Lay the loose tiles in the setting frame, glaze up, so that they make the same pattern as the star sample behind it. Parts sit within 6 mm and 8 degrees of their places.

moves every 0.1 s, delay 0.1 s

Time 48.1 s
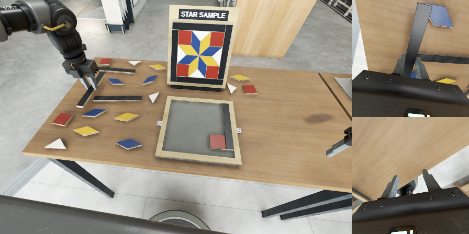C552 R624611297499600500586500448062e656531248 L416617379499600501599501486026e391532326 E508552

L546503477
L546504476
L545504476e513497506
L545504477
L546503477e522488508
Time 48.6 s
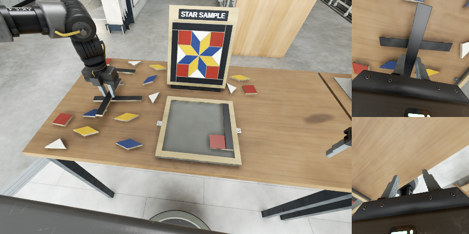C552 R624611297499600500586500448062e656531248 L436617369499600501599501487026e396529328 E508552

L546503477
L545503476
L545504476e527497509
L546504476500499500500
L546504476
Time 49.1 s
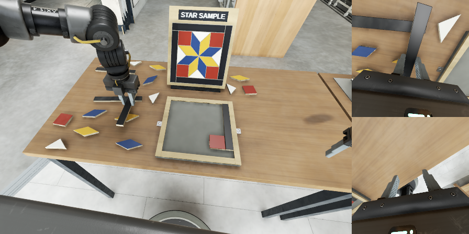C552 R624612297499600500586500448062e656531248 L458617358499600501599501487026e409527333 E508552

L546504477
L546504476
L545504477
L543505478e537499505
L539506480
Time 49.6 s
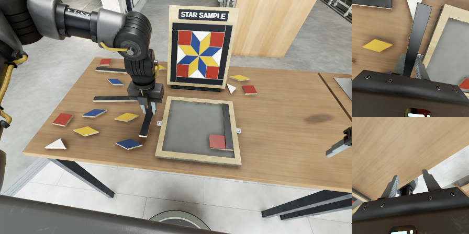C552 R623612297499600500586500448062e656531248 L482618345499600501599501488026e427527337 E508552

L533508483
L527510486499499499500
L519513491
L513513494
L507512497
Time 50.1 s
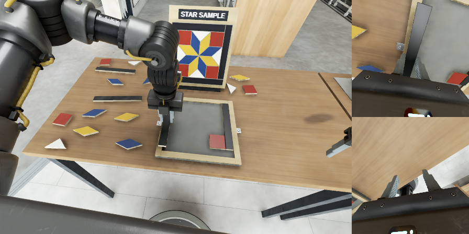C552 R623611297499600500586500448062e656531248 L494620340500600500599500488026e438529338 E508552

L503511498
L501509499
L500506500
hold
hold
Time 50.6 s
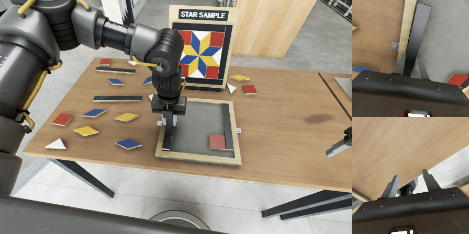C552 R623611297499600500586500448062e656531248 L495623339500600500599500488026e439531338 E508552

hold
L500504500
hold
L500506500
L500507501
L500508500
L499508500
L499507500
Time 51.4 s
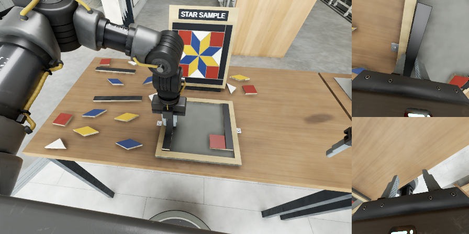C552 R623611297499600500586500448062e656531248 L495625339500600500599500488026e439532338 E508552

L499506500
hold
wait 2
L500504500500500500514
L500504500500500500508
hold
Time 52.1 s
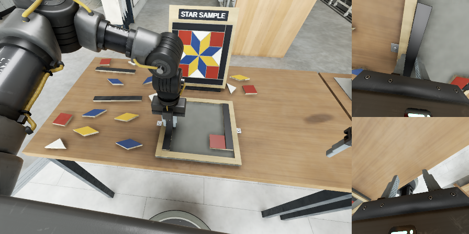C552 R623611297499600500586500448062e656531248 L495625339500600500599500488026e439533338 E508552

hold
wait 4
L500502500
L500500500
L500495500
L500491500
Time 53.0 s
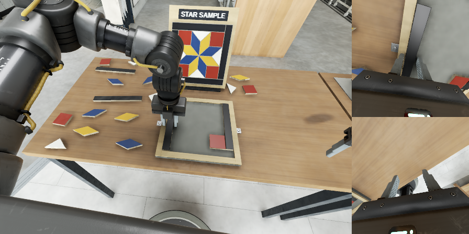C552 R623611297499600500586500448062e656531248 L495624339500600500599500488034e439532338 E508552

L499487500501499500500
L499485500500498500500
L496485502500495500500e496483496
L493487504500491500504e495481495
L488492507500487500500
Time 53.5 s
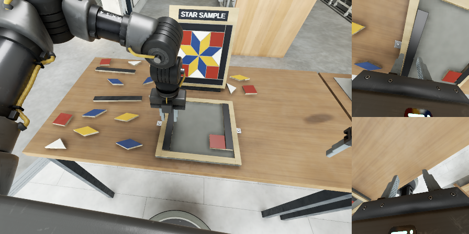C552 R623612297499600500586500448062e656531248 L494616340500600500600500495035e437525337 E508552

L485497510500483500500
L479501513500481500500
L475503515500479500500e479500498
L472505517500479500500e479493496
L471504518500479500500
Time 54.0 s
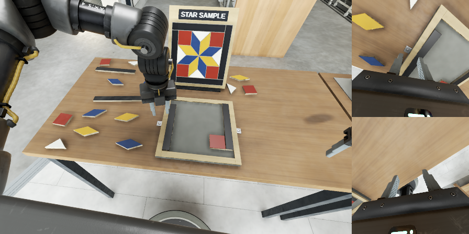C552 R624611297499600500586500448062e656531248 L484614346500600500596500526038e428523335 E508552

L471503519500479500505
L470504519500479500503e477501497
L470504520500479500500
L471504519500479500500
L471504518500479500500
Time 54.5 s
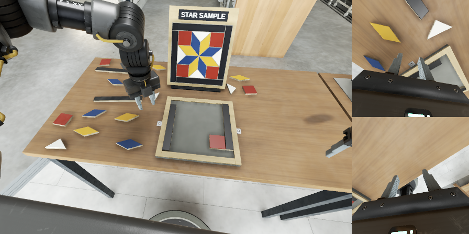C552 R624612297499600500586500448062e656531248 L470614356500600500581500558041e417523334 E508552

L471504518500480501500
L471504519501480500500
L470504519501479500500
L470504518501479500500
L470503518500479500500
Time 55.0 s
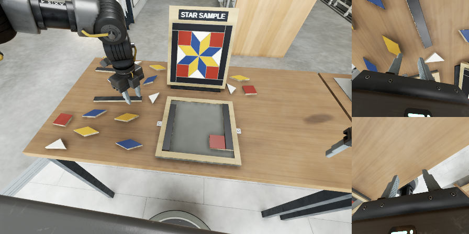C552 R624612297499600500586500448062e656531248 L455614365500600500556500583041e408526332 E508552

L470503518500479500500
L471504519500479500500e490501496
L471505518500479501500
L474505517500479501500
L478508514501480500500
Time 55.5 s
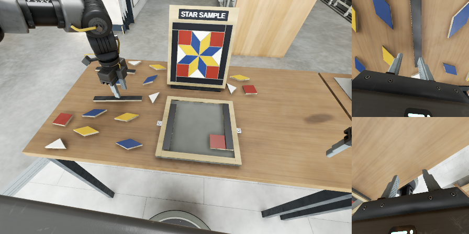C552 R623611297499600500586500448062e656531248 L441614373500600500524500597041e402527330 E508552

L481513512501481500500
R500504500 L485517509501484500500
L489519507500488500500
L495518504500493500500
L498516502500496500500
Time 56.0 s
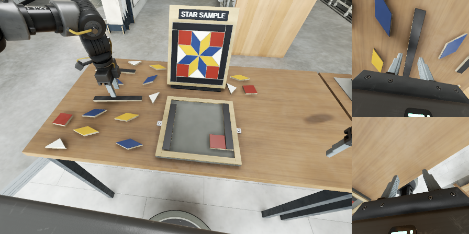C552 R624611297499600500586500448062e656531248 L435619378500600500500500600041e400532331 E508552

L500512500
L500508500
hold
hold
L500504500
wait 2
L500505500
L500507500
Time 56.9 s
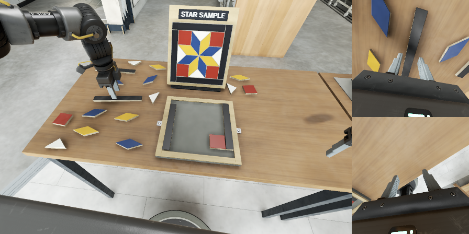C552 R624611297499600500586500448062e656531248 L435622378500600500499500600041e400533331 E508552

L500512500
L500516499
L500518499
L500516500
L500513500
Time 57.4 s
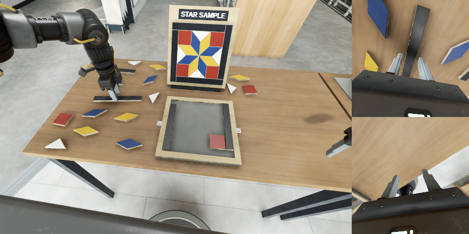C552 R624611297499600500586500448062e656531248 L435627378500600500499500600041e401537332 E508552

L500510500
hold
hold
hold
L500504500500500500496
hold
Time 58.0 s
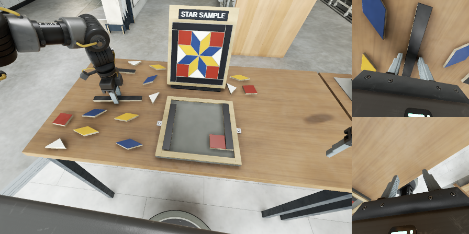C552 R624611297499600500586500448062e656531248 L435629378500600500499500600041e401538332 E508552

hold
L500504500500500500496
hold
L500504500500500500496
hold
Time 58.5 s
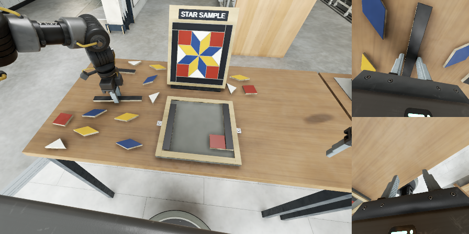C552 R624611297499600500586500448062e656531248 L435629378500600500499500600029e401538332 E508552

L500504500500500500496
hold
L500504500500500500496
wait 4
L500502500
L500500500
L500494500
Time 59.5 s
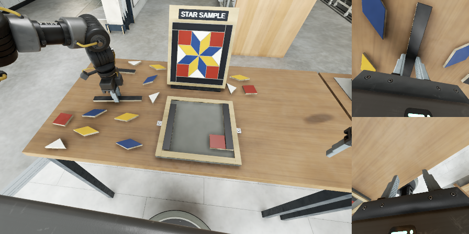C552 R624611297499600500586500448062e656531248 L435628378500600500499500600026e401538332 E508552

L500488500
L501483500
L502482498
L505483496499501500500
L508485493e502485498
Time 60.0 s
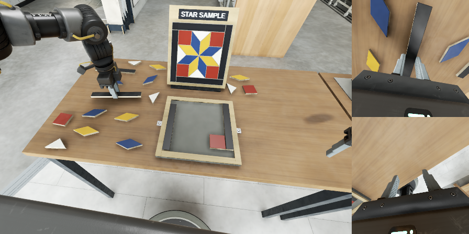C552 R624611297499600500586500448062e656531248 L435620378500600500499500600026e400532331 E508552

L513490490500501500500
L519496486e504487499
L526501480500501500500e508489499
L531502476500502500500
L535504473
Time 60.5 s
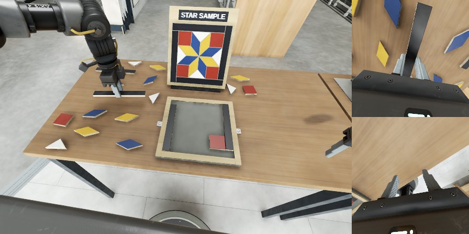C552 R624611297499600500586500448062e656531248 L444616371500600500500500600026e403527331 E508552

L538503472499502499500
L540504470e519497506
L541503470499502500500
L542503470
L541503469500502500500
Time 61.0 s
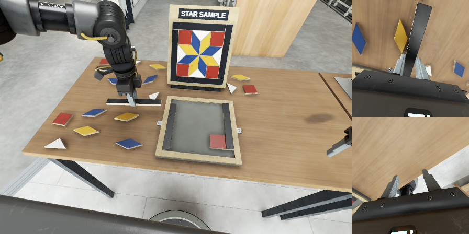C552 R624611297499600500586500448062e656531248 L463615357500600500503500600026e413525333 E508552

L540503469
L539503469
L539504469500501500500e534497505
L540504469500502500500
L541504469e542487500
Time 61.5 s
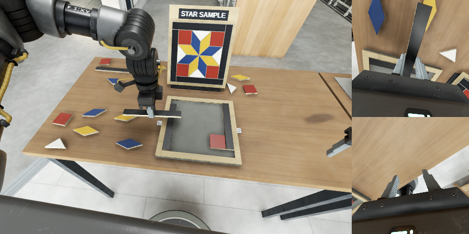C552 R624611297499600500586500448062e656531248 L482615342499600500505500600026e428525336 E508552

L541504469499502500500
L540503469e543490497
L541503470500502499500
L540503471
L539504470
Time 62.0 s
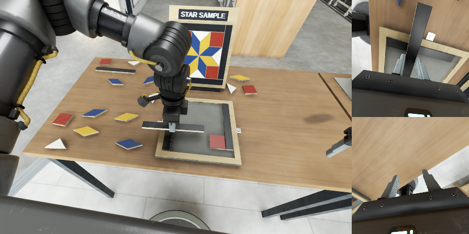C552 R624612297499600500586500448062e656531248 L502616328500600500508500600026e449522335 E508552

L537504471500501500500
L534504474500502500500
L529506478
L524509482e527503492
L517512487499501499500
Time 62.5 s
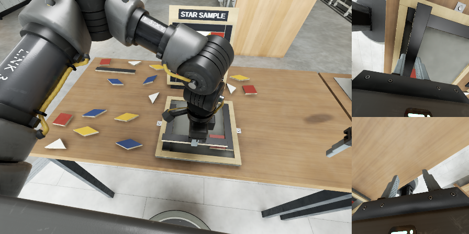C552 R623612297499600500586500448062e656531248 L519617314499600500510500599026e466524331 E508552

L511514491
L506513495500501500500
L503512498
L501509499
hold
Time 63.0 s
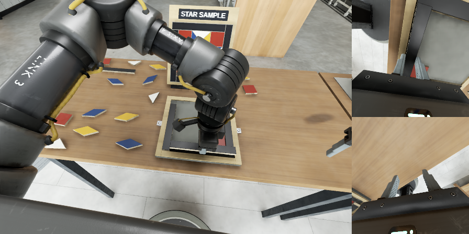C552 R624611297499600500586500448062e656531248 L523620312500600500511500599026e471526330 E508552

hold
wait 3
L500504500
L500505500
L500507500
L500508500
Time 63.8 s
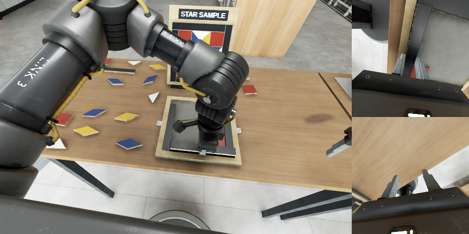C552 R624611297499600500586500448062e656531248 L523622312500600500511500599026e471527330 E508552

L500510500
L500511500
L499511500
L499509500
L499507500
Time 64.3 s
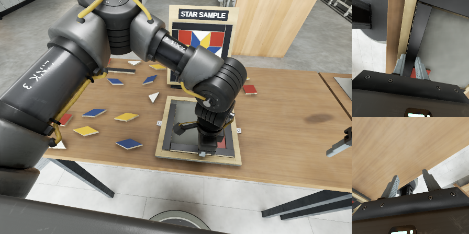C552 R624611297499600500586500448062e656531248 L523625312499600500511500599026e472530331 E508552

L500506500
hold
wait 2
L500504500500500500514
L500504500500500500508
hold
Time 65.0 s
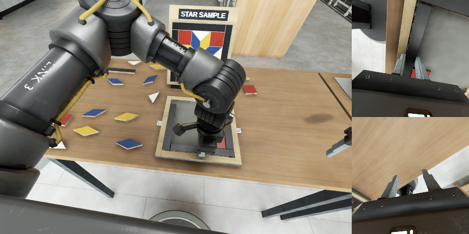C552 R624611297499600500586500448062e656531248 L523625312500600500511500599038e472530331 E508552

hold
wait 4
L499503500
L500501500
L500497500
L500493500
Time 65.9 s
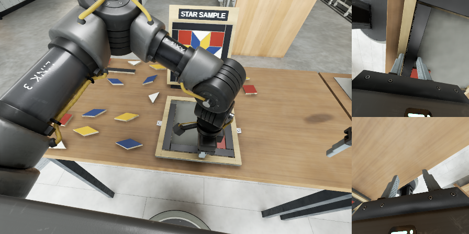C552 R624611297499600500586500448062e656531248 L523624312500600500511500599034e472529331 E508552

L497489500500499500500
L493487500500498500504
L484488501500496500500
L474490503500494500510e474487505
L462494505500492500500
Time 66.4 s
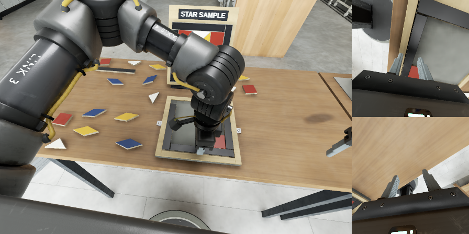C552 R623611297499600500586501448062e656531248 L517617312500600500506500600044e465524332 E508552

L453498506500491500506
L448502506500491500500
L446504507500491500503e449497507
L446505506500491500500
L447504506500491500500
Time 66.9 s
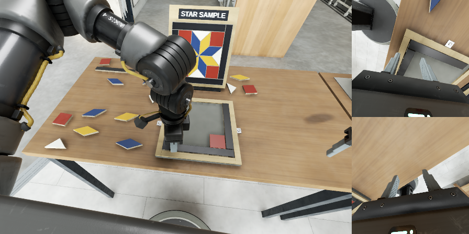C552 R624611297499600500586501448062e656531248 L494616315500600501491499600053e442522335 E508552

L446505505499491500500
L445506506499491500500
L447509506500491501500e445503494
L449511506500491501500
L457513505500492501500
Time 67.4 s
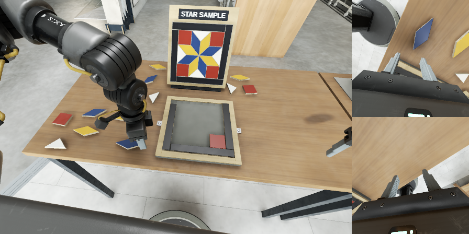C552 R624611297499600500586500448062e656531248 L468617318500600500476500597053e415524333 E508552

L465515504500493500500
L477515502500495500500
L487514501500496500500
L496510500
L500507500
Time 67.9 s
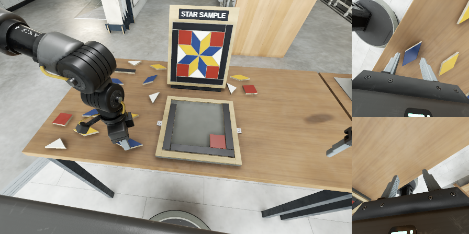C552 R624611297499600500586500448062e656531248 L457622319501600500468500595053e403529331 E508552

hold
hold
hold
L500505500
L500507501
L500511501500501501500
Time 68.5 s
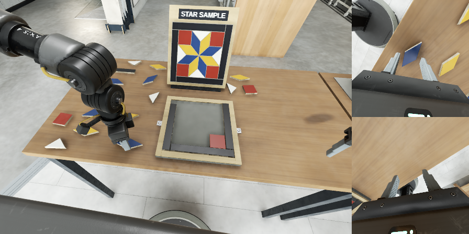C552 R624611297499600500586500448062e656531248 L457622319500600500468500595053e403529332 E508552

L500515501
L500517500
L500517500
L500513500
L500510500
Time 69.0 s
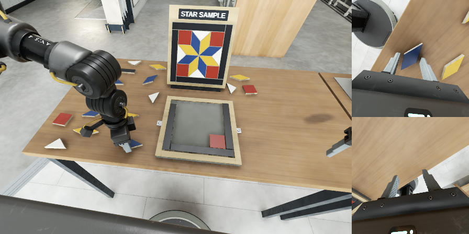C552 R624611297499600500586500448062e656531248 L457628320499600500469500595053e405534333 E508552

hold
hold
hold
L500504500500500500496
hold
hold
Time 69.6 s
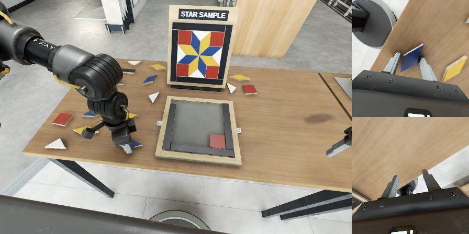C552 R624611297499600500586500448062e656531248 L457629320500600500469500595052e405535333 E508552

L499504500500500500496
hold
L500504500500500500496
hold
L500504500500500500496
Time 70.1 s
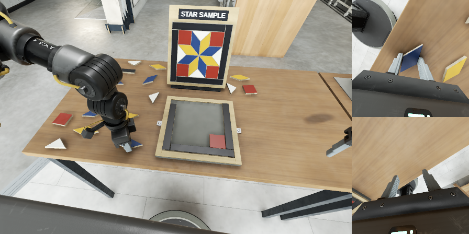C552 R624611297499600500586500448062e656531248 L457629320500600500469500595041e405535333 E508552

hold
L500504500500500500496
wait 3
L500504500500500500506
hold
hold
L500502500e501495500
L500500500
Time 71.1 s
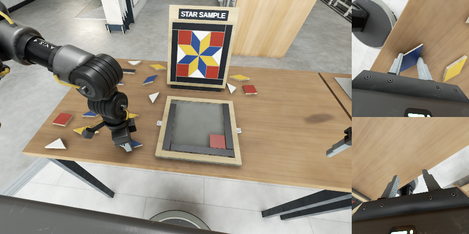C552 R624611297499600500586500448062e656531248 L457629320499600500469500595037e405534333 E508552

L500495500
L500490499
L501485500500501500500
L503484500500503500500
L509485500500508500500
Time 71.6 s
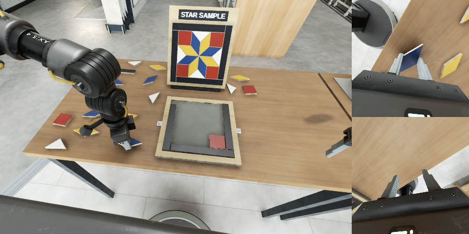C552 R624612297499600500586500448062e656531248 L458623320500600500470500595037e405529332 E508552

L516488501500512500500
L526493503500516500500
L534498504500519500500
L541501504500521500500e543495509
L545503504500521500500
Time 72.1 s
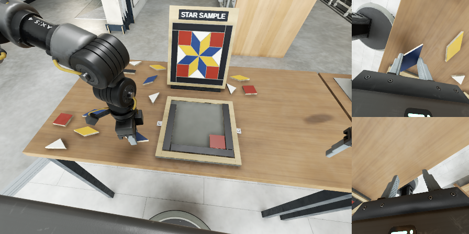C552 R624612297499600500586500448062e656531248 L469618321499600500494500600037e417525334 E508552

L547503505500520500500
L546504504500520500500
L546504505500520499500
L545504505500521499500e543499499
L545504505500521500500
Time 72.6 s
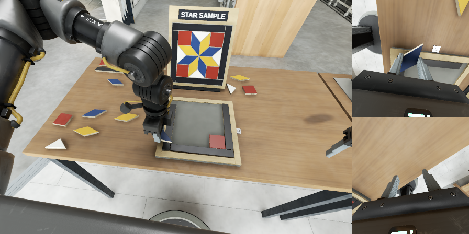C552 R624612297499600500586500448062e656531248 L493618323499600500531501595037e439525336 E508552

L545503505501521500500
L546504504500520500500
L546505505500520499500
L544508505500520499500
L540509505501520499500
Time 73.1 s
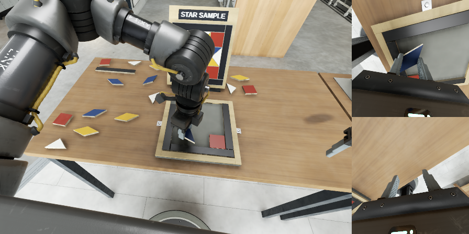C552 R624612297499600500586500448062e656531248 L515618326499600500562501579037e460525334 E508552

L532511503501518500500e532501490
L524511502501516500500
L514511502500511500500
L507510501500506499500
hold
